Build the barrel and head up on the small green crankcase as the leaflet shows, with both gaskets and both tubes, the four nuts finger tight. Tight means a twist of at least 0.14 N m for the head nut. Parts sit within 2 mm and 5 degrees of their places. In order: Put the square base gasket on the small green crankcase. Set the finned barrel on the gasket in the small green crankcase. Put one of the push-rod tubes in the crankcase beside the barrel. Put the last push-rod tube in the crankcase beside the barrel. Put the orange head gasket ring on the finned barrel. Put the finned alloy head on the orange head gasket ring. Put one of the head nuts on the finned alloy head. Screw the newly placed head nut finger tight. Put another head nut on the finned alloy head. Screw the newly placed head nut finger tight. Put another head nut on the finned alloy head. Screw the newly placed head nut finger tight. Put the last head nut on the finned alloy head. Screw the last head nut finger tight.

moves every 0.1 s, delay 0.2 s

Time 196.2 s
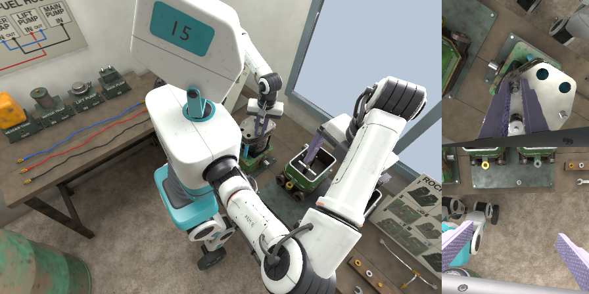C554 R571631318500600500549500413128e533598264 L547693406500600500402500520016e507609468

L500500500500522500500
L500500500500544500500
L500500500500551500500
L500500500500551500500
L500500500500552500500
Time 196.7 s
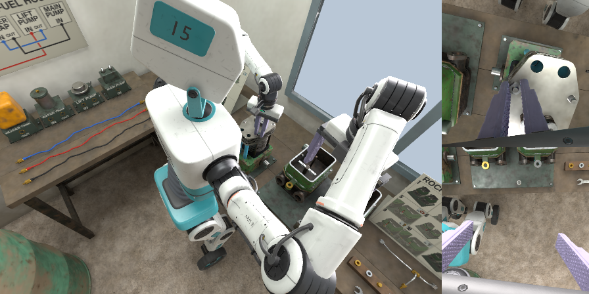C554 R571631318500600500549500413128e533598264 L546693406500600500431500573016e509613470

L500500500500552500500
L500500500500552500500
L500500500500552500500
L500500500500552500500e503509502
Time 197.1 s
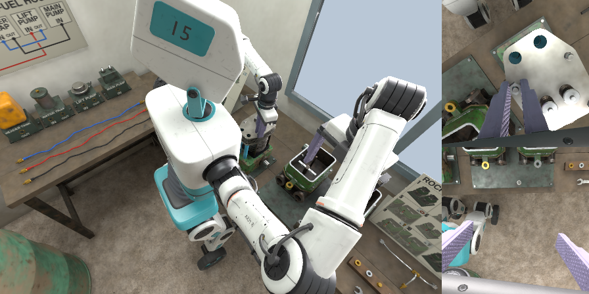C554 R571631318500600500549500413128e533598264 L546693407500600500503500600016e511620472

L500500500500552500500
L500500500500552500500
L500500499500551500500
L500500499500552500500
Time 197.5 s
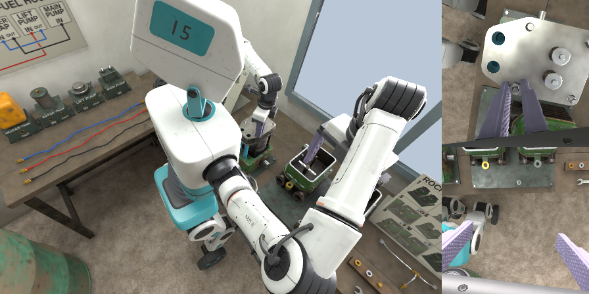C554 R571631318500600500549500413128e533598264 L546693407500600500573500569016e512624473

L500500499499552500500
L500500499499552500500
L500500499500552500500
L500500499500552500500e501506501
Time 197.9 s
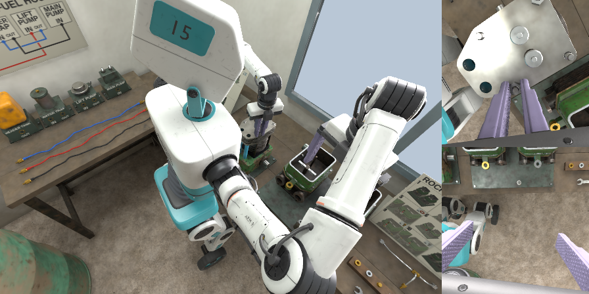C554 R571631318500600500549500413128e533598264 L547693407500600500600500497016e513629474

L500500499500552500500
L500500499500552500500
L500500499500552500500
L500500499500552501500
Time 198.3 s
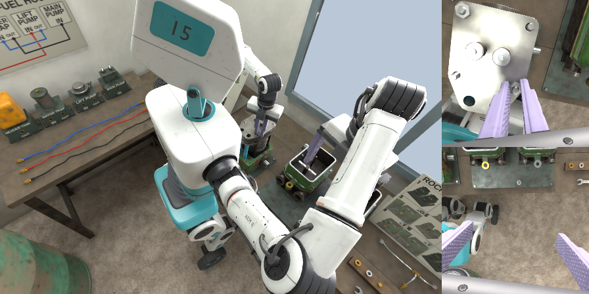C554 R571631318500600500549500413128e533598264 L547693407500600500569500428016e514633474

L500500499500553501500
L499500500500553500500
L500500500500550500500
L500500500500532500500
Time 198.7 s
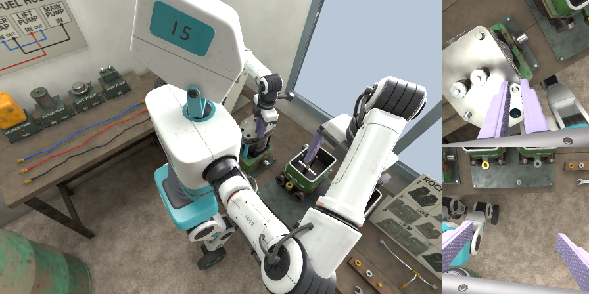C554 R571631318500600500549500413128e533598264 L546693406500600500499500400018e515637474

hold
hold
hold
L500500500500501500514
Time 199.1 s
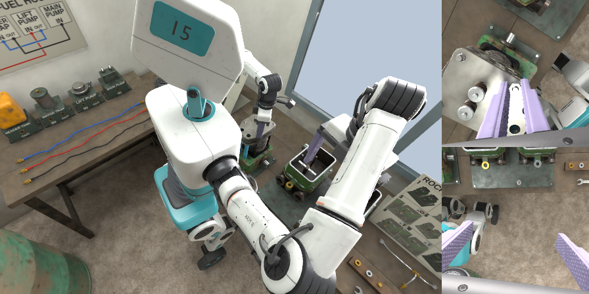C554 R571631318500600500549500413128e533598264 L547693406500600500480500402018e515638474

L500500500500501500510
hold
hold
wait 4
L499489500500498500500
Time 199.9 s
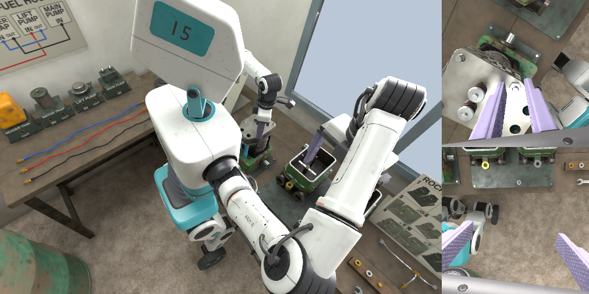C554 R571631318500600500549500413128e533598264 L547693406500600500480500402028e515638474

L498475501500495500500e496482501
L494464508500491500500e488465504
L489460516500487500500e480464510
L480470528500484500500e472478521
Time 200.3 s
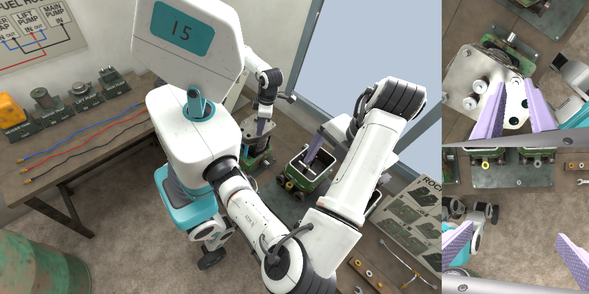C554 R571631318500600500549500413128e533598264 L545684408500600500487500401028e513630474

L473486538500484500500
L473502544500484501500
L476514546500484501500
L482522546500484501500
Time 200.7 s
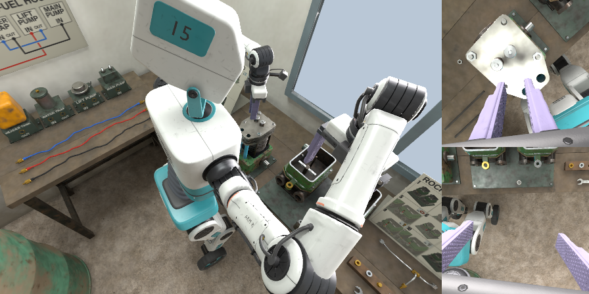C554 R571631318500600500549500413128e533598264 L535676423501600500511500401028e498626487

L488526546500484501500
L494529545501484501500
L500531544501484501500e468518515
L505533542501484500500e472516511
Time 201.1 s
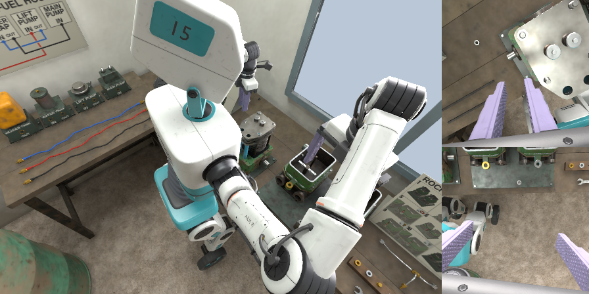C554 R571631318500600500549500413128e533598264 L530689445500600499538500408028e481635498

L508535540501484500500e478517508
L510538537501484500500e485516505
L511541534501484500500
L511544530500484499500
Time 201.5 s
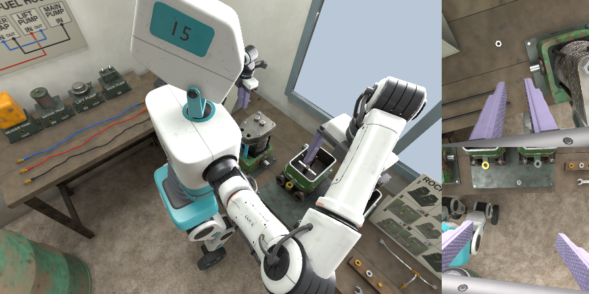C554 R571631318500600500549500413128e533598264 L533705462499600500560500420028e471642502

L510546525500485499500
L508549519501484499500
L507552513501484500500
L504553506501484499500
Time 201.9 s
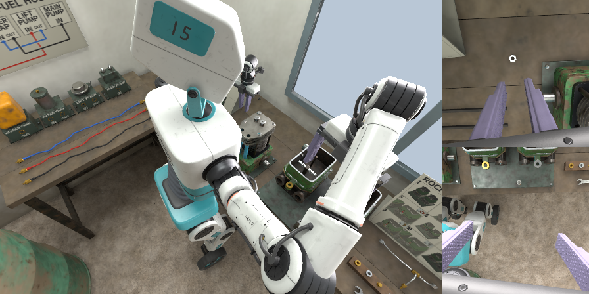C554 R571631318500600500549500413128e533598264 L537726473499600500577500436028e469651503

L502552502500484499500
L501547500500486499500
L501540499500489499500
L500530499501491499500
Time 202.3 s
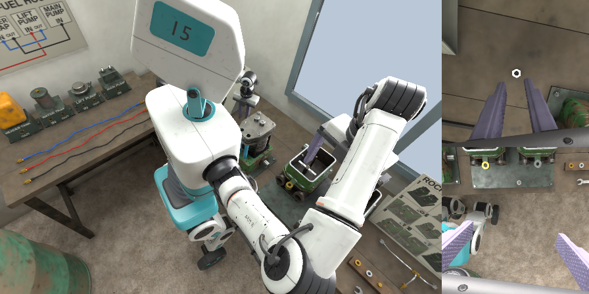C554 R571631318500600500549500413128e533598264 L538748474499600500589500455028e471660501

L500520500501494499500
L501510499500497500500
hold
L500500500
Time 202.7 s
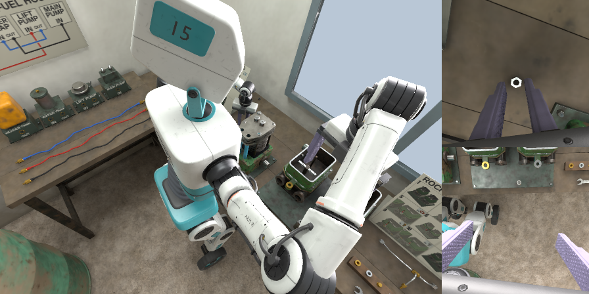C554 R571631318500600500549500413128e533598264 L538755474499600500593501462028e472664500

hold
hold
L500500500500503499500
L500501500500506500500
L500503500500510500500
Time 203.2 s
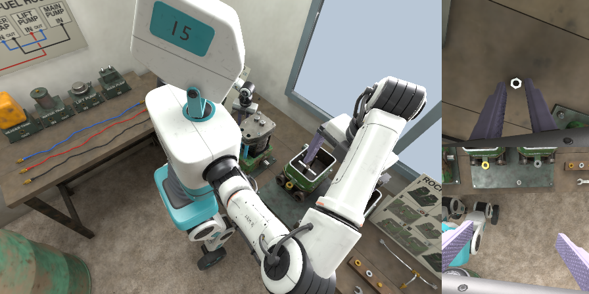C554 R571631318500600500549500413128e533598264 L538755474500600500592500461028e472664500

L501504500500513500500
L500505500500514500500
L500505499500513500500
L500509500500508500500
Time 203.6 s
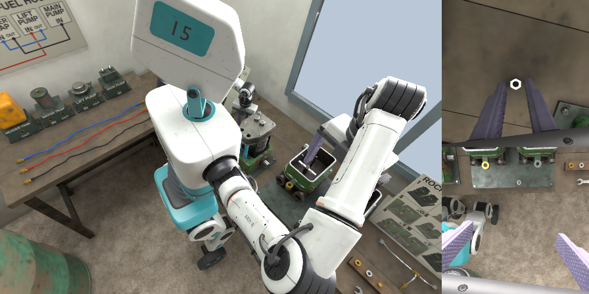C554 R571631318500600500549500413128e533598264 L538757474500600500583500445028e472665500

L500513500500503500500
L501510500
hold
L500500500
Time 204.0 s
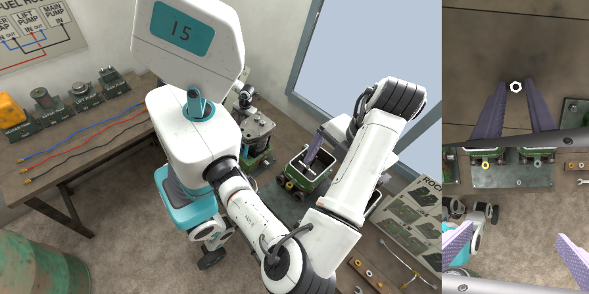C554 R571631318500600500549500413128e533598264 L538761474500600500579500439028e473667499

hold
L500500500500500500472
L500500500
hold
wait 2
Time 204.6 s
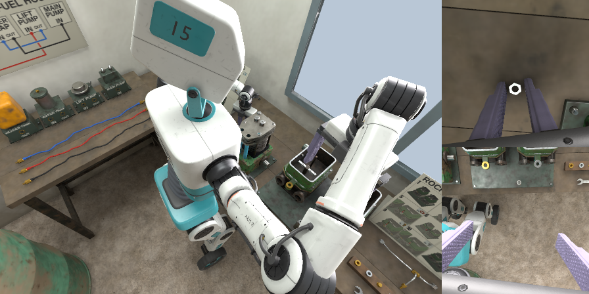C554 R571631318500600500549500413128e533598264 L538761473500600500579500439018e473667499

hold
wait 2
L499490500500497500500
L499479499500493500500
L496468496500488500500
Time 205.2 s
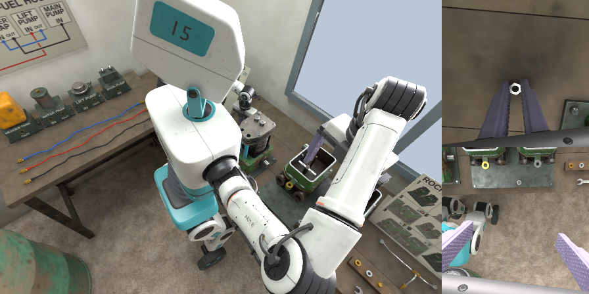C554 R571631318500600500549500413128e533598264 L538760474500600500580500440016e472666500

L492462492500484500500
L489461489500482500500
L487462487500481501500
L486462484499481501500
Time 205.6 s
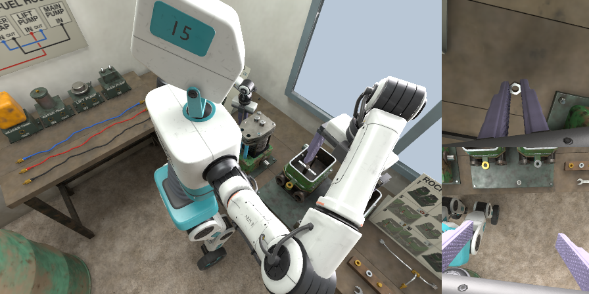C554 R571631318500600500549500413128e533598264 L536746471501600500590499456016e468660502

L485463482499481501500
L485465481500481501500
L486465480500481501500
L487465478499481501500e502486501
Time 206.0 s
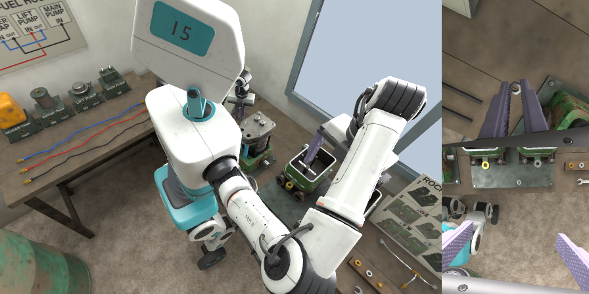C554 R571631318500600500549500413128e533598264 L529730464501600500599500484016e465655503

L488466477499482500500e505483500
L491466476500482500500e511485499
L494466474500481501500
L498466473499481501500
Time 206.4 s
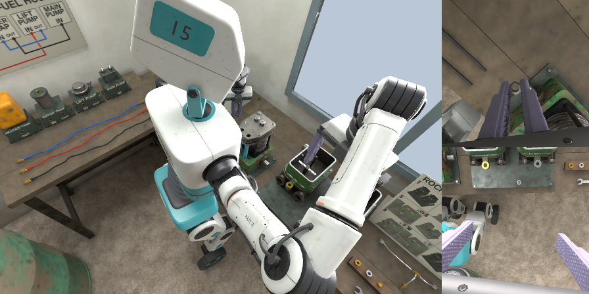C554 R571631318500600500549500413128e533599264 L524714454501600500599499512016e467649503

L502467473499481500500
L505468472500481500500
L508469471500481501500
L512471470499481501500
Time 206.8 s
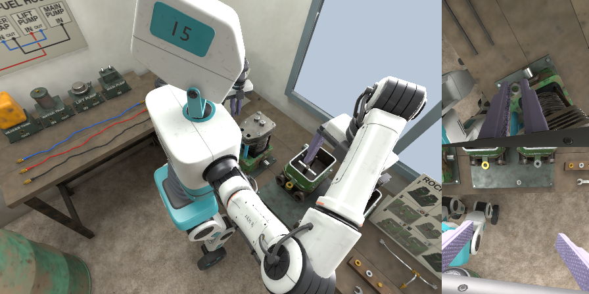C554 R571631318500600500549500413128e533598264 L523699443501600500592499540016e479642500

L514474471499482500500
L515481473500484499500
L514489476500486499500e523483483
L510500483499489500500
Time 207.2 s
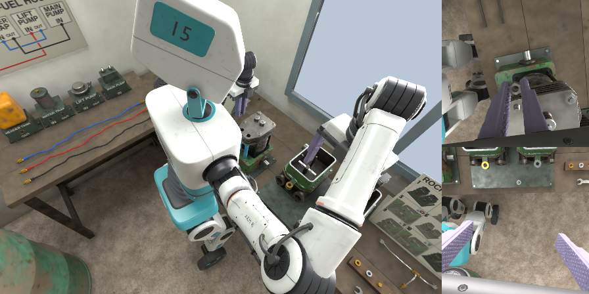C554 R571631318500600500549500413128e533598264 L529687429500600501576500566016e493633492

L505507492499490500500
L502507498499477500500
L501503500500461499500
L500500500500454500500
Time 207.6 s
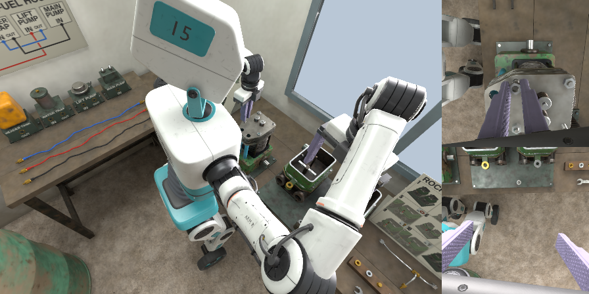C554 R571631318500600500549500413128e533598264 L532688424500600500563500577016e497631489

L500500500500453500500
L500500500500453500500
L500500500500453500500
L500500500500453500500e496487498
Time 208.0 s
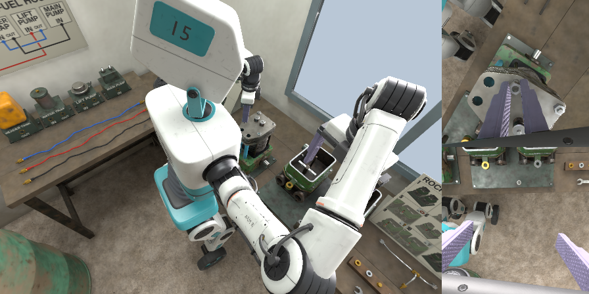C554 R571631318500600500549500413128e533598264 L532688424500600500500500600016e495627489

L500500500500453500500
L500500500500453500500
L500500500500452500500
L500499500500452500500
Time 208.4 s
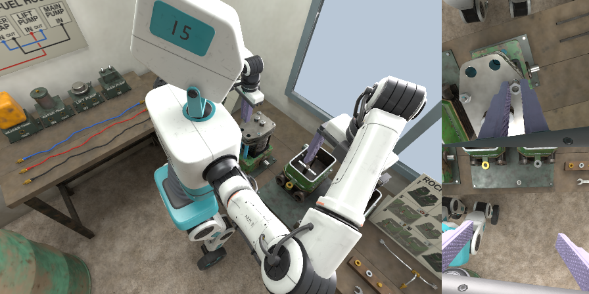C554 R571631318500600500549500413128e533598264 L532688424500600500428500569016e494622489

L499500500500456500500
L500500500500473501500
hold
L500500500500499500500
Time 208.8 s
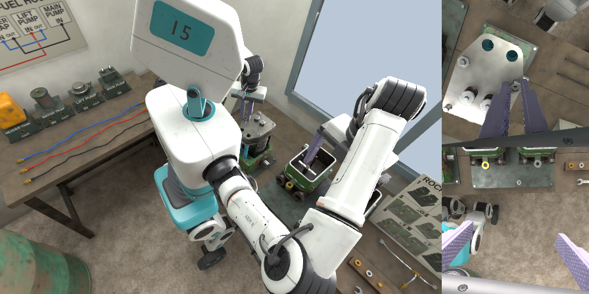C554 R571631318500600500549500413128e533598264 L532688424500600500402500519016e492619488

hold
hold
L500504500500500500500
L501508500
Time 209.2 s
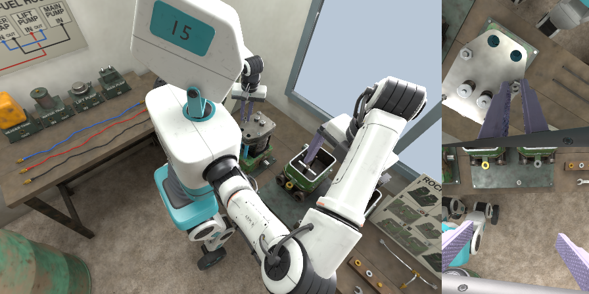C554 R571631318500600500549500413128e533598264 L532688424500600500401500516016e492619488

L501509500
L500508500e500499499
Le499498499
hold
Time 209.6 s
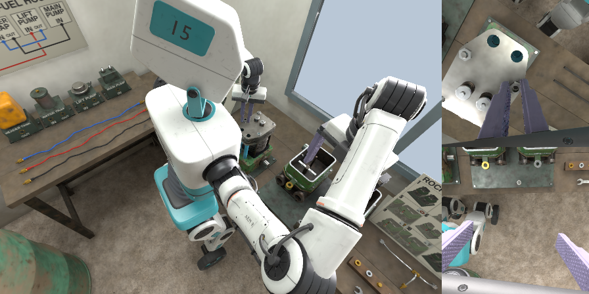C554 R571631318500600500549500413128e533598264 L532691424500600500401500516016e493620488

hold
L500501500500522500500
L500501500500544500500
L500501500500552500500
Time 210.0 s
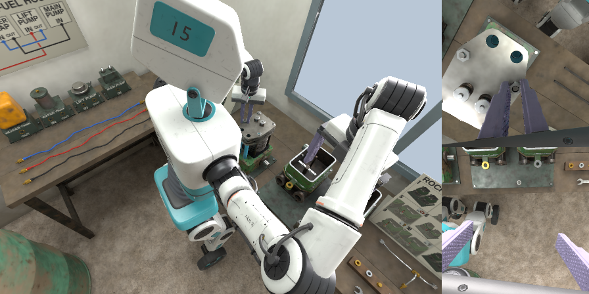C554 R571631318500600500549500413128e533598264 L532692424500600500402500520016e493620488

L500500500500554500500
L500500500500554500500
L500500500500553500500
L500500500500553500500e502508502
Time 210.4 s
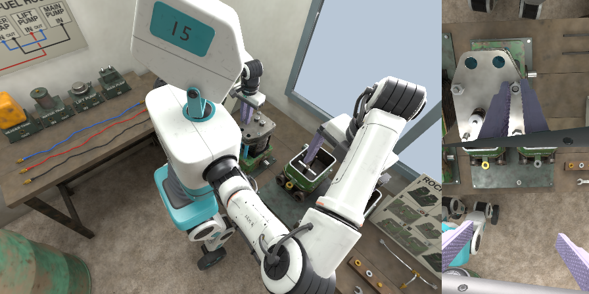C554 R571631318500600500549500413128e533598264 L532692424500600500445500583016e495626489

L500500500500553500500
L500500500500553500500
L500500500500553500500
L500500500500553500500
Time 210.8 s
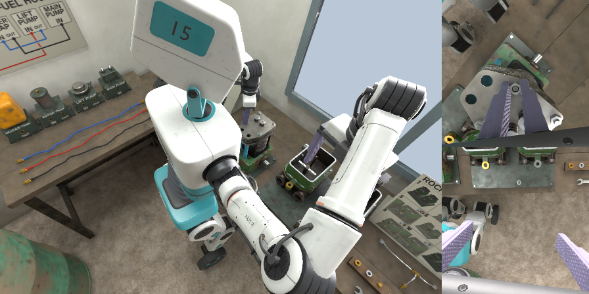C554 R571631318500600500549500413128e533598264 L532692424500600500522500598016e496630489

L500500500500553500500
L500500500500553500500e502507500
L500500500500553500500
L500500500500553500500
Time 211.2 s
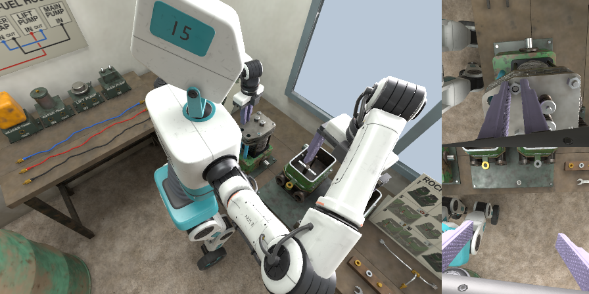C554 R571631318500600500549500413128e533598264 L532692424500600500590500543016e497634490

L500500500500554500500
L500500500500554500500
L500500500500553500500e502505499
L500500500500553500500e499493499
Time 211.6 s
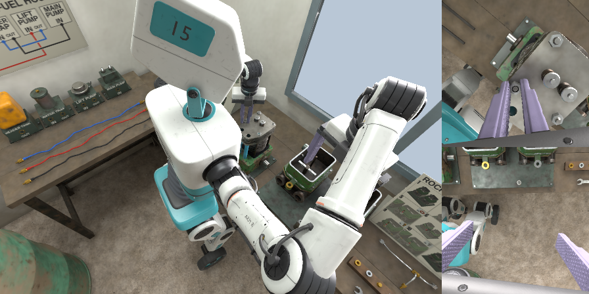C554 R571631318500600500549500413128e533598264 L532692424500600500597500474016e499639490

L500500500500553500500
L500500500500553500500e501502499
L500500500500553500500
L500500500500553500500e499496500
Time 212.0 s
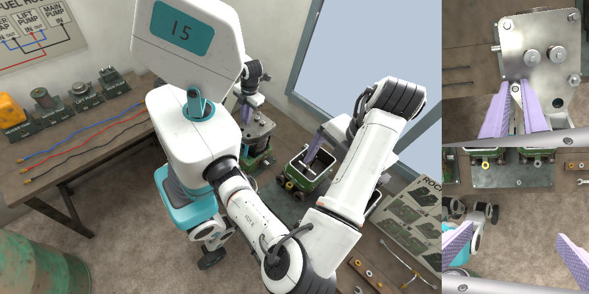C554 R571631318500600500549500413128e533598264 L532692424500600500540500408016e498638490

L500500500500553500500
L500500500500553500500e501501499
L500499500500550500515
L500499500500532500509
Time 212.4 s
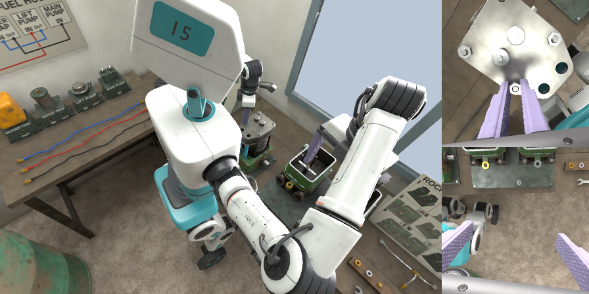C554 R571631318500600500549500413128e533598264 L532692424500600500462500408016e499639490

hold
hold
L500500500500500500500
hold
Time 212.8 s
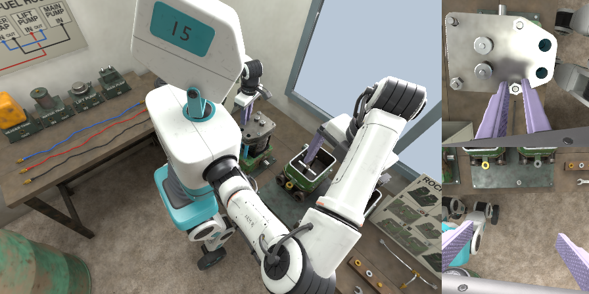C554 R571631318500600500549500413128e533598264 L532692424500600500437500422025e499640490

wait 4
L500500500500477500500
L500500500500453500500
L499500500500445500500e497489500
L500500500500445500500
